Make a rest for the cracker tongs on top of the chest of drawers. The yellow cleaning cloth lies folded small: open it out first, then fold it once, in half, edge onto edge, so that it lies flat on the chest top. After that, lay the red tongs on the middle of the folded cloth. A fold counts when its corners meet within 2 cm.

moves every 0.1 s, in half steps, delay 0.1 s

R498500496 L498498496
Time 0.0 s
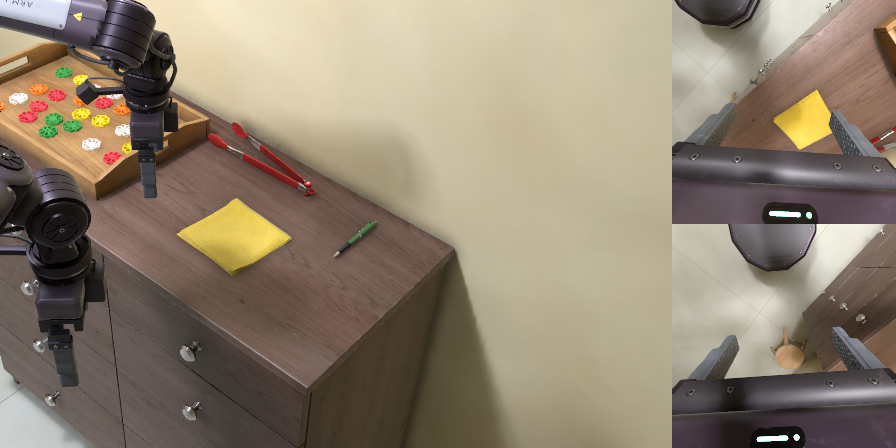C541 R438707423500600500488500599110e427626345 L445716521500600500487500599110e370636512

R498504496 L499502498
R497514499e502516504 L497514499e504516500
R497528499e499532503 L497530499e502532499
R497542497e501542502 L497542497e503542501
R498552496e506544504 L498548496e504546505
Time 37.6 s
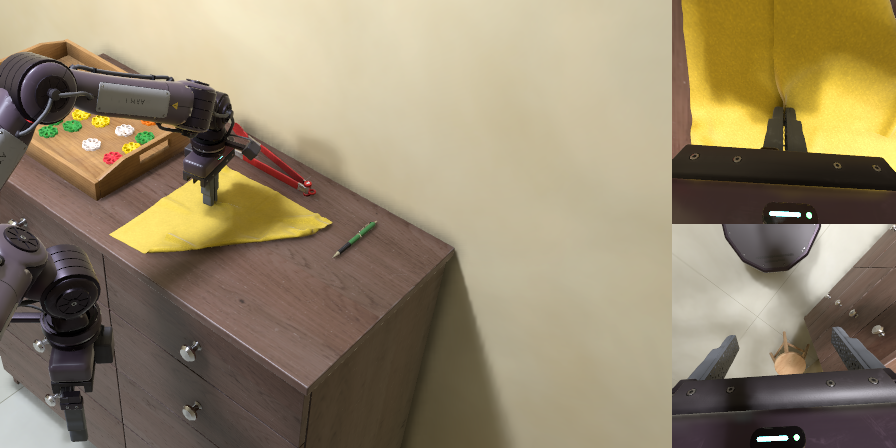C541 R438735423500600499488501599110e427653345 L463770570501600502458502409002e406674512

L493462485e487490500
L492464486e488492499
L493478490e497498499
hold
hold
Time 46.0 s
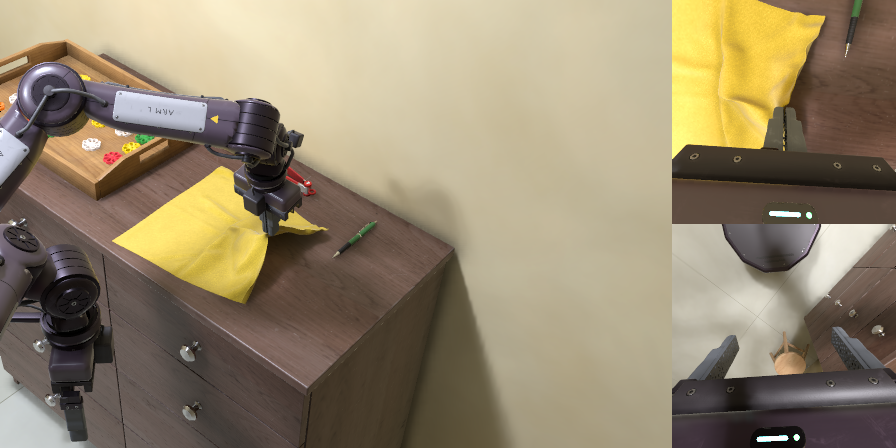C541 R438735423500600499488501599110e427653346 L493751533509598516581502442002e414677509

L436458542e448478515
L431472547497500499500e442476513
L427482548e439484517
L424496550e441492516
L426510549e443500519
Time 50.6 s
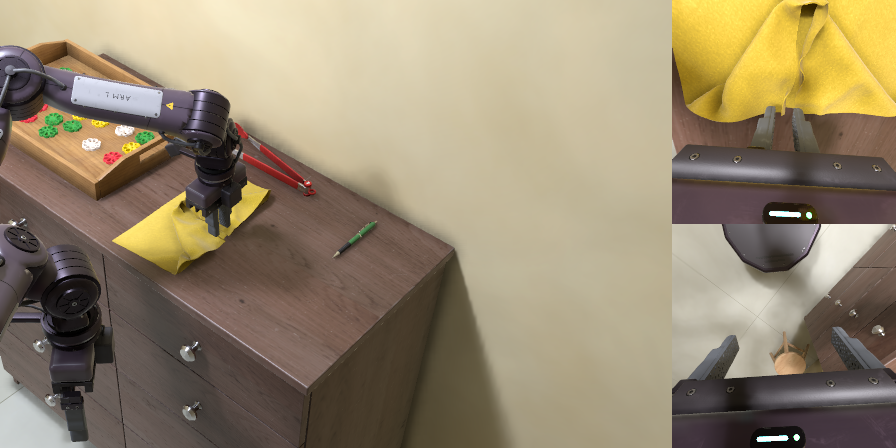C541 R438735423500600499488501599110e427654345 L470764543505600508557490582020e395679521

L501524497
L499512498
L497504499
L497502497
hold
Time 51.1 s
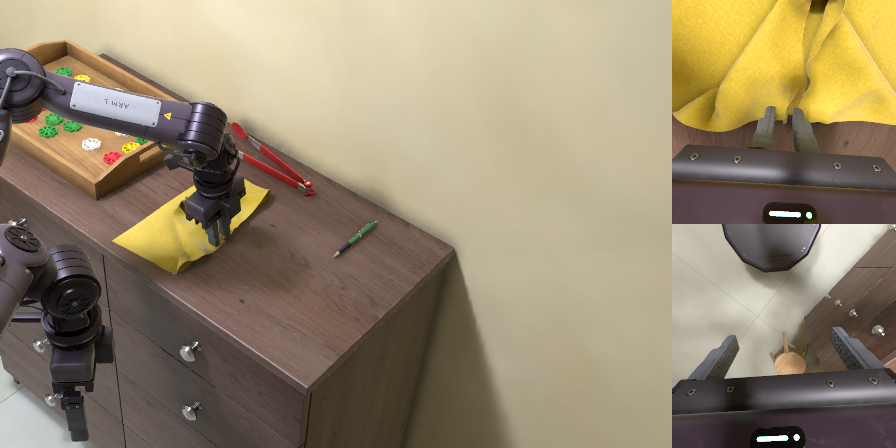C541 R438735423500600499488501599110e427654345 L470769543506599510556489582020e394681523

hold
L499498498499500498490
L499498498499500498490
L497498499500500500490
hold
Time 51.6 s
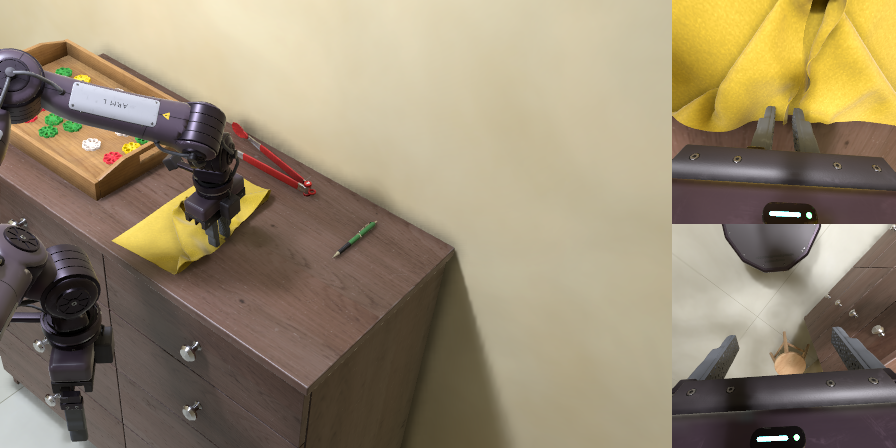C541 R438735423500600499488501599110e427654345 L470769543507599509556489582020e394681523

L497498497502500499492
L498498496502500499495
L499498498500500500495
hold
hold
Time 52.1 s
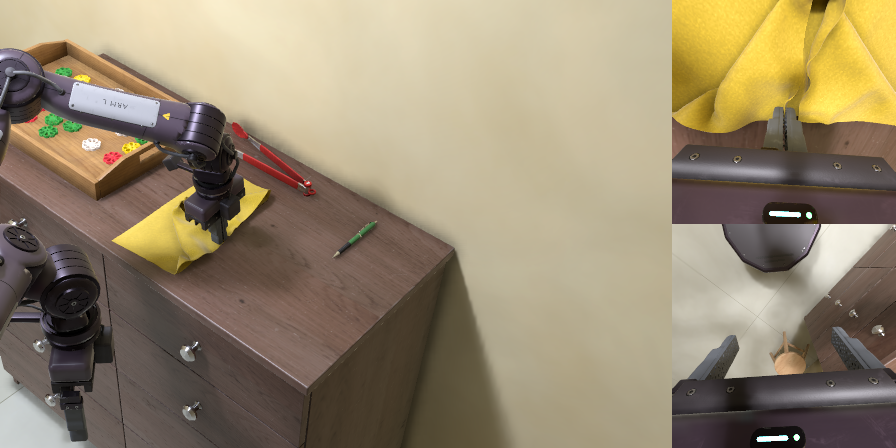C541 R438735423500600499488501599110e427654345 L470770543507599510556488582002e394681523

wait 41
L497494497
L494482492
L491470489
L490464487
L490466487e496482491
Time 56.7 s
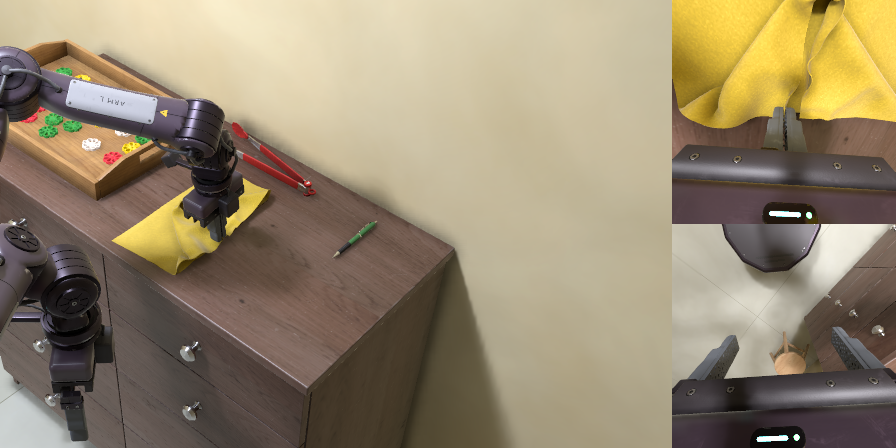C541 R438735423500600499488501599110e427654345 L470766542507599510556488582002e393680523

L494478492e500484491
hold
hold
hold
hold
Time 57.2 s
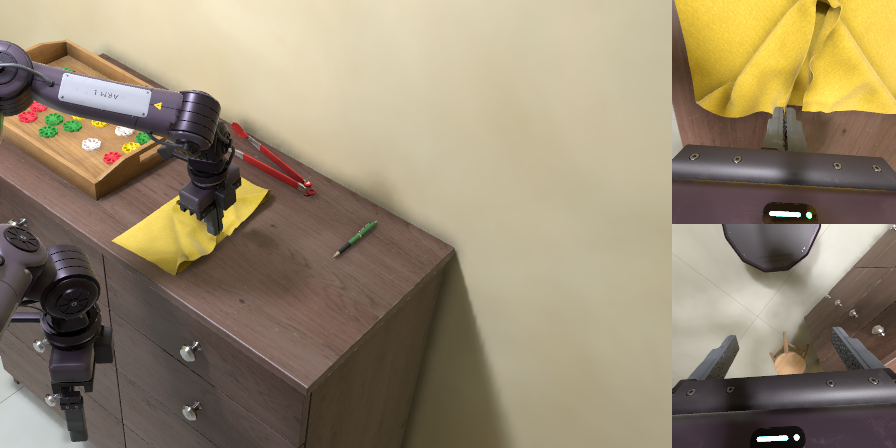C541 R438735423500600499488501599110e427653345 L469762540506599510556488582002e391677522

hold
L477472493501522502500e481484493
L457448487499544503500e459464483
L448440486499550503500e452462482
L448448486500550504500
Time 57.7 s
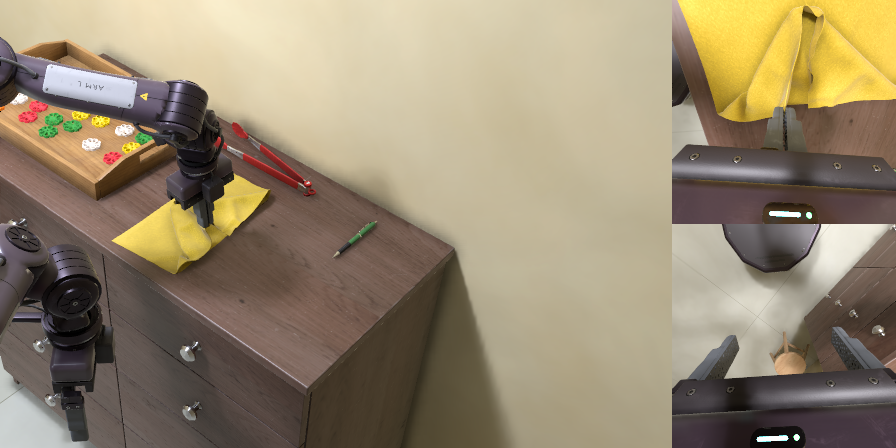C541 R438735423500600499488501599110e427654345 L464757539507599508569489572002e386674520

L452460487500552504500
L456470489500552504500
L456478491500552504500
L455484492500550504500
L453494493500550504500
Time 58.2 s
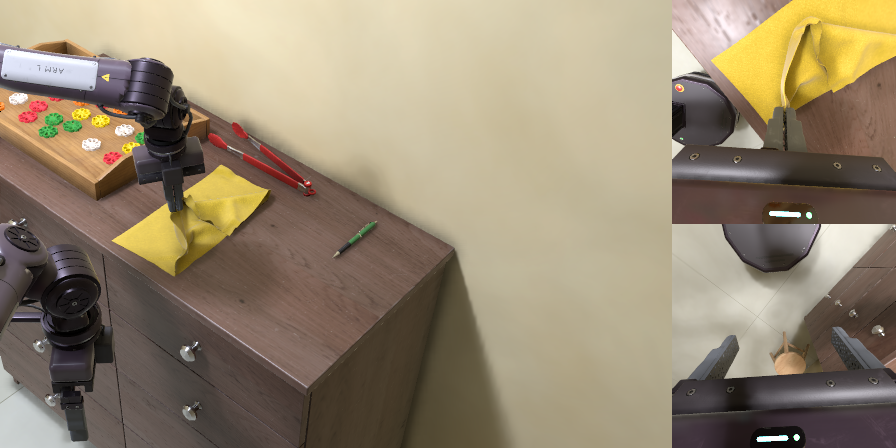C541 R438735423500600499488501599110e427653346 L450746536507600504596493526002e373668517

L454504495500552504500
L454512497498552505500
L453516499499552507500
L454524501500550504500
L457532502500550504500
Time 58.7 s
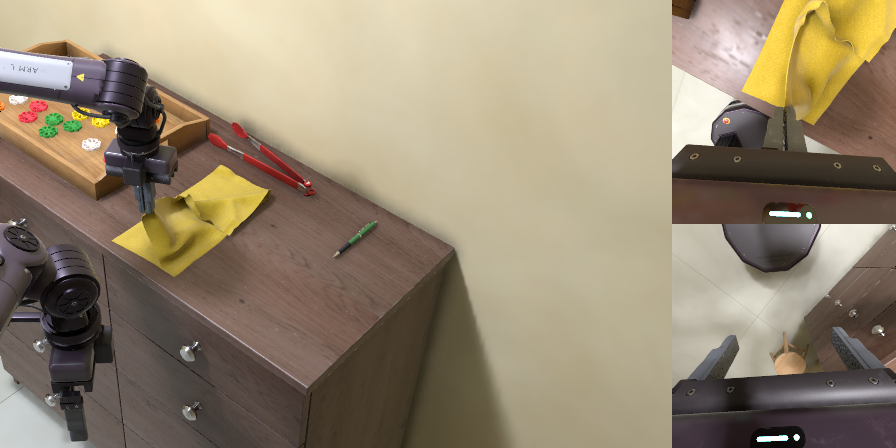C541 R438735423500600499488501599110e427653345 L439749536503600501598497483002e364668516

L459538506500548504500
L465542509499542503500
L475548513501532502500e493520514
L483548516501520502500
L492530510500510500500
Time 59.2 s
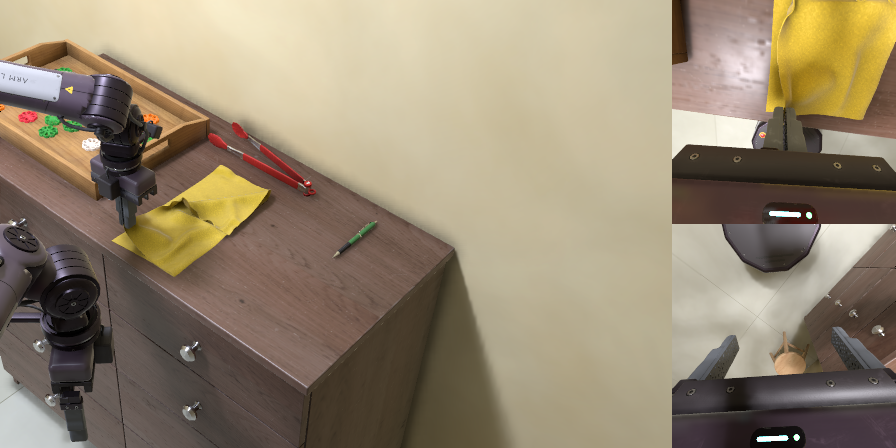C541 R438735423500600499488500599110e427654345 L429761539500600500582500443002e359670517

hold
hold
hold
hold
hold
L492508497
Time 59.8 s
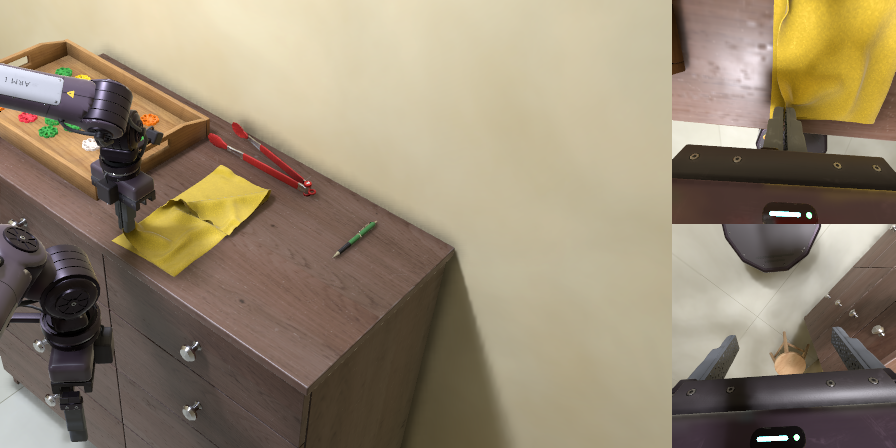C541 R438735423500600499488500599110e427654345 L429764540500600500581499441002e359672518

L485518496
L480522496
L483518497500500500518
L489510496
hold
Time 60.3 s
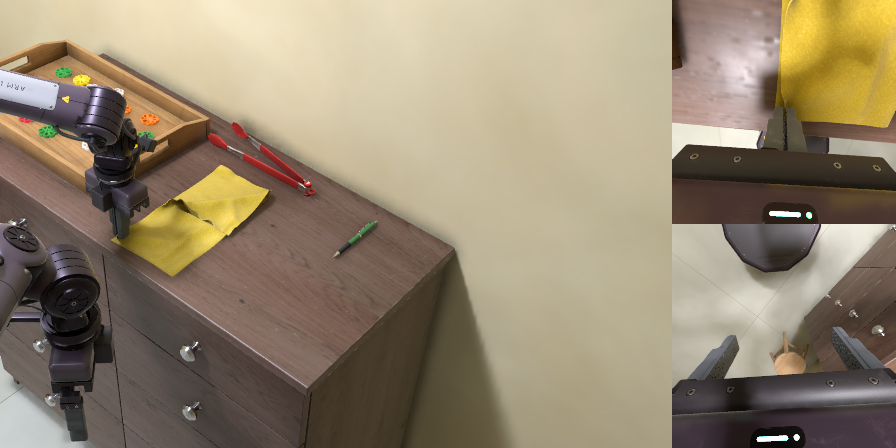C541 R438735423500600499488501599110e427654345 L426768540500600500581499441002e357673518

hold
hold
hold
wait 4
L498498501
hold
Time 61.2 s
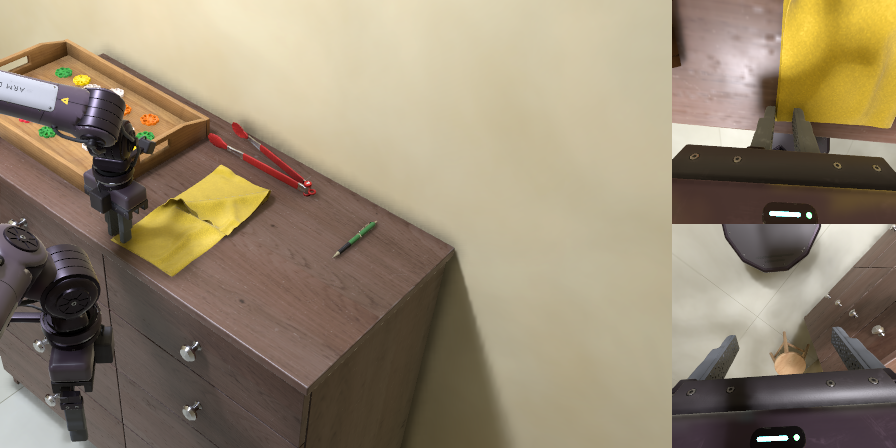C541 R438735423500600499488501599110e427654345 L425769540500600499581500441020e357673518

hold
hold
L511466500
L525434502500502500500
L535436504500514500500
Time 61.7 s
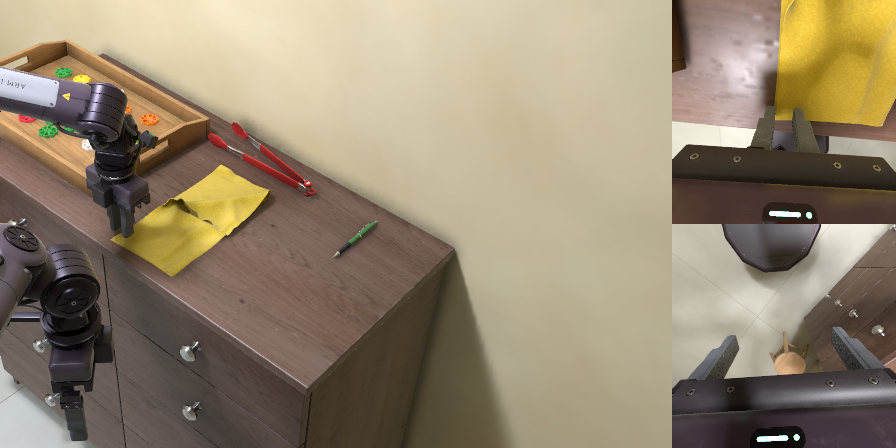C541 R438735423500600499488501599110e427654345 L427764540500600500581499441020e358673518

L540456506500528500500
L546478510500544500500
L551494510502558499503
L555502510502564499500e562494501
L554502508500564500504e562502505
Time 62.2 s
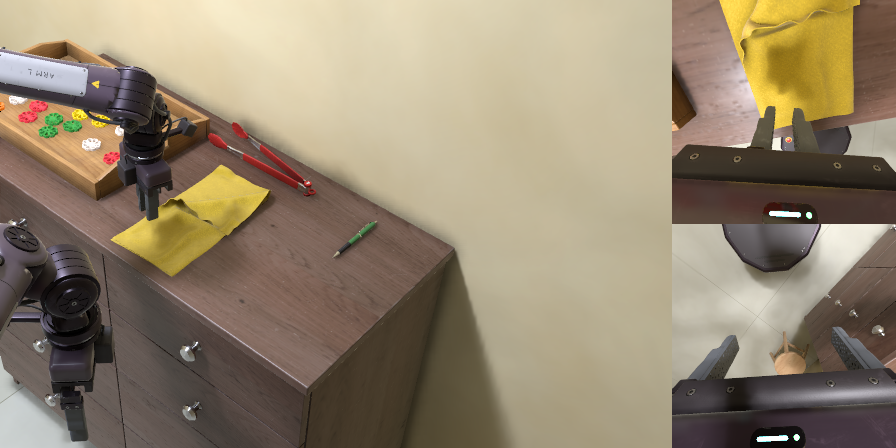C541 R438735423500600499488501599110e427654346 L440757543500600500553500415020e369667515

L554504508500564500500e560504501
L555504510501564497500e558508502
L555502510501564497500e558508498
L552502509502564499500e558512498
L552504509500564500500e561518499
